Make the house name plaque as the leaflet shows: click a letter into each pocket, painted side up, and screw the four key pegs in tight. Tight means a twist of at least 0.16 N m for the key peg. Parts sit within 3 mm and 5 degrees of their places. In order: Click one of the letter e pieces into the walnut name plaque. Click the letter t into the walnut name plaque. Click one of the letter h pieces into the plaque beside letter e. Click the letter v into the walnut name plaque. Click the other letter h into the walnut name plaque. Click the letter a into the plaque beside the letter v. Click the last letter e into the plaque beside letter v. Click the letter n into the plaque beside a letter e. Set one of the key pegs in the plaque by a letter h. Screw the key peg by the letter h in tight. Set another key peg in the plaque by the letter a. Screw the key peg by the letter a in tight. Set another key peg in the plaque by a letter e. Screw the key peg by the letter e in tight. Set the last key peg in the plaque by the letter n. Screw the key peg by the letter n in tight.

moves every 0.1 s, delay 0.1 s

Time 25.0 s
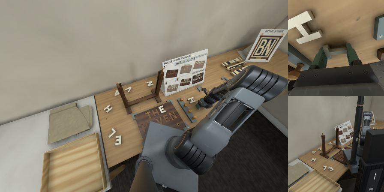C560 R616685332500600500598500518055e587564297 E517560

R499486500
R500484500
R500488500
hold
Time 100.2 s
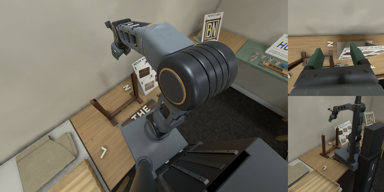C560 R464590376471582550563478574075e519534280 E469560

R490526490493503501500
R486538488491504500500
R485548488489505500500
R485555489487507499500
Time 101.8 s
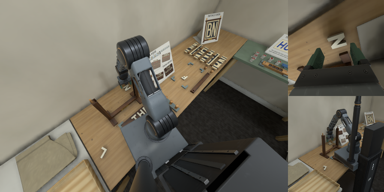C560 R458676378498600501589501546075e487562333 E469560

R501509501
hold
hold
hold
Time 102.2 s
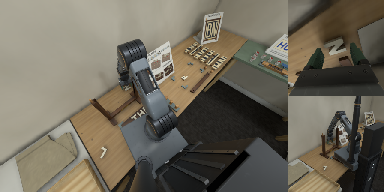C560 R458679379500600500590500544075e487564334 E469560

hold
R499504499
R499509499
R499511500
R500509500
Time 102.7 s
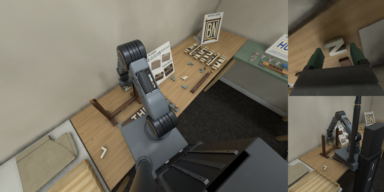C560 R458682379500600500590500544075e486566335 E469560

R500507500
R500505500
R500503500
hold
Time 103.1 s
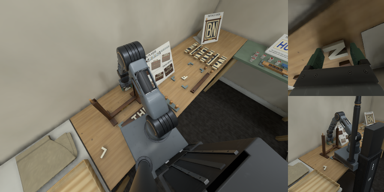C560 R458684379500600500590500544075e485567336 E469560

R500500500500500499460
R500500500500500499460
R500500500500500500460
hold
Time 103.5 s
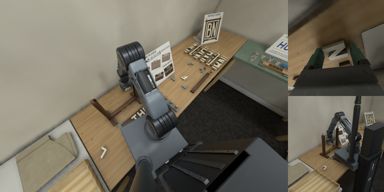C560 R458685379500600500590500544075e485567336 E469560

hold
R500500500500500500460
R500500500500500500460
R500500500500500500490
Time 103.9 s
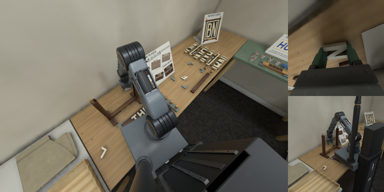C560 R458685379500600500590500544055e485567336 E469560

R500499500500500500490
R500497500500500500490
R500495500
R500496500
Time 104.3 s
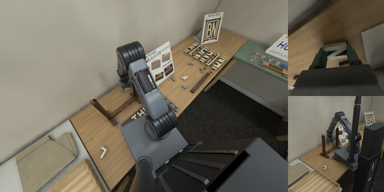C560 R458684379500600500590500544055e485566336 E469560

hold
hold
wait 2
R500493500
R500485500
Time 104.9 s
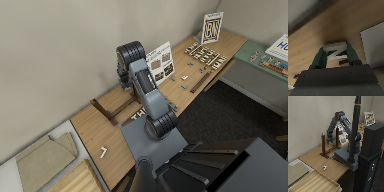C560 R458682378500600500590500544055e486566335 E469560

R500471500
R500459500
R500448500
R500443500
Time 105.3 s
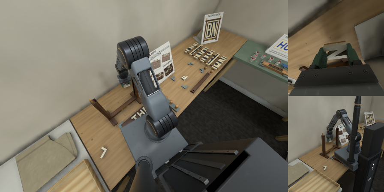C560 R458666379500600500590500544055e490556328 E469560

R500441501
R499440501
R499440501
R500439500
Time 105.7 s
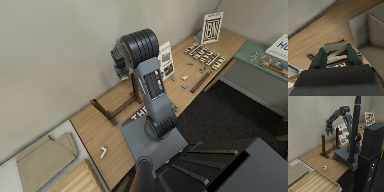C560 R458640379500600500590500544055e496546317 E469560

R500440501
R500440501
R499440501
R499440501
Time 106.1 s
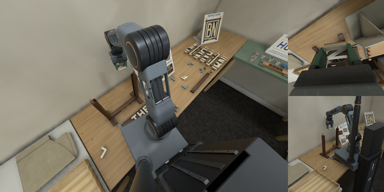C560 R458614379500600500590500544055e501541310 E469560

R500446501
R500454501
R500467500
R499479500
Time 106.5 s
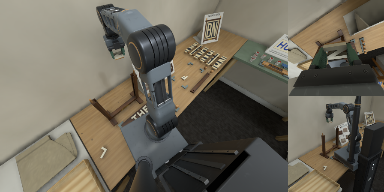C560 R458594379500600500590500544055e503540307 E469560

R499491500
R500498501
hold
hold
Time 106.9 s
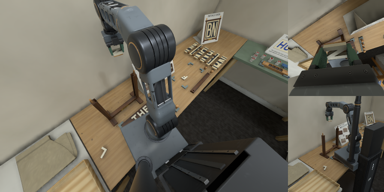C560 R458592379500600500590500544055e503540307 E469560

hold
B494500500
B483500500
B470500500
B459500500
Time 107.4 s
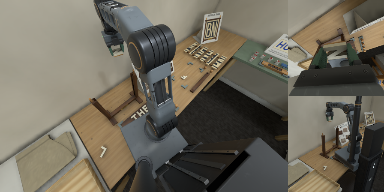C560 R458592379500600500590500544055e503540307 E469560

B450500500
B443500500
B438500500
B434500499
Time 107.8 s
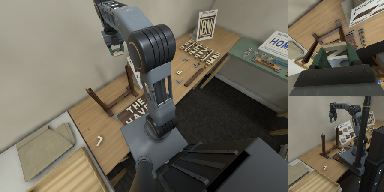C560 R458592379500600500590500544055e505540304 E469560

B435500499
B438500499
B443500500
B451500500
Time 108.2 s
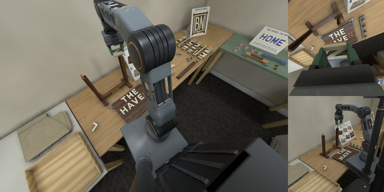C560 R458592379500600500590500544055e504540305 E469560

B460500500
B472500500
B484500500
hold
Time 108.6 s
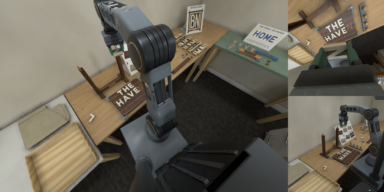C560 R458591379500600500590500544055e503540307 E469560

hold
hold
hold
R503506500501496501500
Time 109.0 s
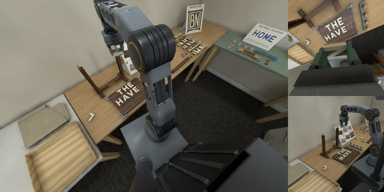C560 R458592379500600500590500544055e503540307 E469560

R505514501503491502500
R510526501506484502500
R515537502508476502500
R520547502508470502500
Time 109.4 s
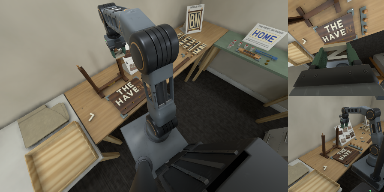C560 R461600379497600506580499560055e506538304 E469560

R522553502508467500500
R523554501507465498500
R523555501506465496500
R523555501504465495500
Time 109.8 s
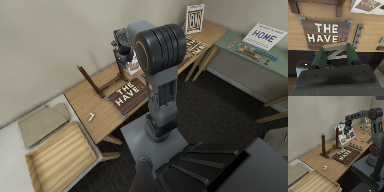C560 R471623380493599514542490590055e508538305 E469560

R522555500503465494500
R522556500502465493500
R522555500501465493500
R521555500498465494500
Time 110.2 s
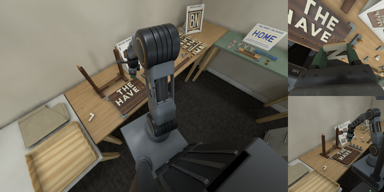C560 R479644381494599514497485599055e506541313 E469560

R520555499496465494500
R517552499494468494500
R514545499494472495500
R509532499495480497500
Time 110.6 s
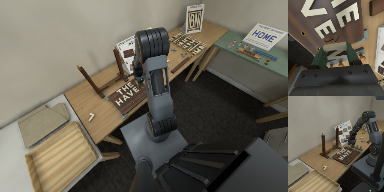C560 R488670380498600505444495582055e504554331 E469560

R504519499496488499500
R501509499498494499500
hold
hold
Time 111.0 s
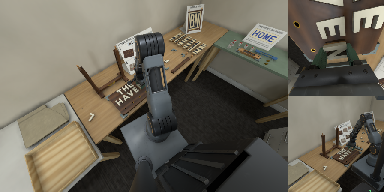C560 R490678380500600500431500572055e503557335 E469560

hold
R499502501
R499504501501500500500
R499505501
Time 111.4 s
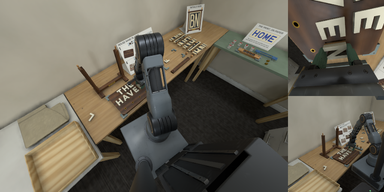C560 R489678380500600501431500572055e503558335 E469560

R500504500
R500504500
R500505500
R500505500
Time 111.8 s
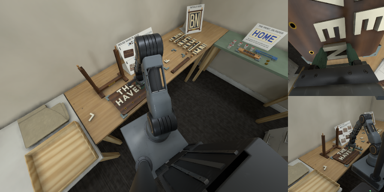C560 R489681381500600501431499572055e503559337 E469560

R500505500
R500504500
hold
R500501500
R500499500
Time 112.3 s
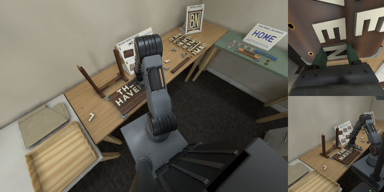C560 R489681381500600501431499572055e502560338 E469560

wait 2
R500500500
R500501500500500500514
R500502500500500500508
hold
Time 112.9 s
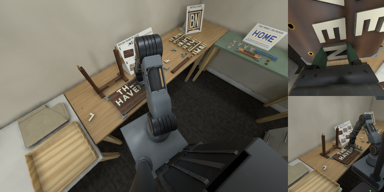C560 R489682381500600501431500572061e502560337 E469560

hold
R500498500
R500492500
R501485500502500500500
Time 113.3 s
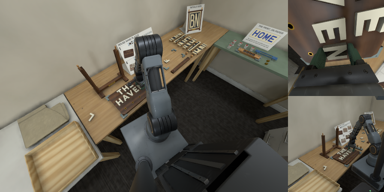C560 R489680380500600501431499572063e503559337 E469560

R506476503510502503500
R515470507517504505476
R532471510517507504500
R547477512513508502500
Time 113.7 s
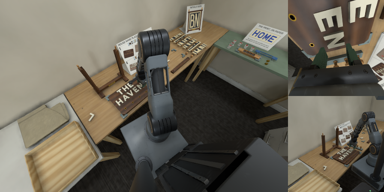C560 R496669383496598521436482574045e509550328 E469560

R556485512505509500500
R558492511496509498500
R551502508487508498500
R541509505482506499500
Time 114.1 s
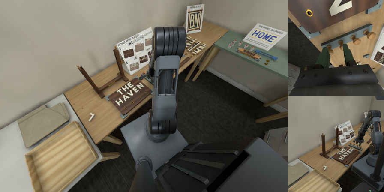C560 R517665387499598521444482581039e517548326 E469560

R525511501484504500500
R511510499488503500500
R502506499
hold
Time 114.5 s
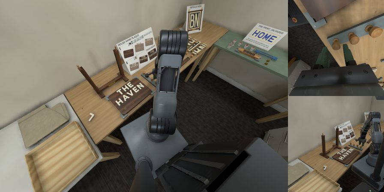C560 R526669388500600500449500586039e523554334 E469560

hold
hold
R500505501
R501510501
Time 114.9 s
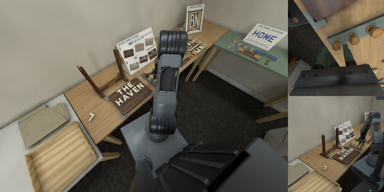C560 R526669388500600500449500586039e523554334 E469560

R501511501
R500510500
R500509500
R500508500
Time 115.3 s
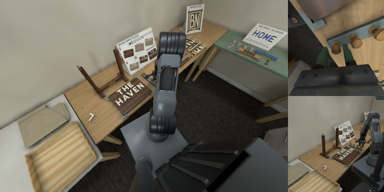C560 R527674388500600500449500586039e523557337 E469560

R500506500
R500504500
R500502500
R500501500
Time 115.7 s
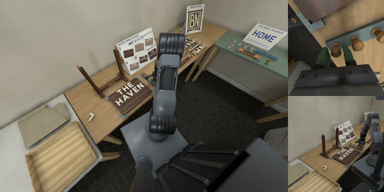C560 R527676388500600500449500586039e523558338 E469560

R500500500499500500461
hold
hold
hold
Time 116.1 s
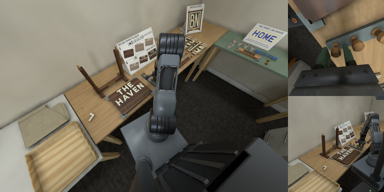C560 R527676388500600499449500586036e523559338 E469560

hold
hold
hold
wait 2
R500496500
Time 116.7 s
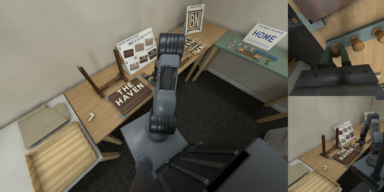C560 R527676388500600499449500586024e523559338 E469560

R500492500
R500487500
R500483500
R500479500
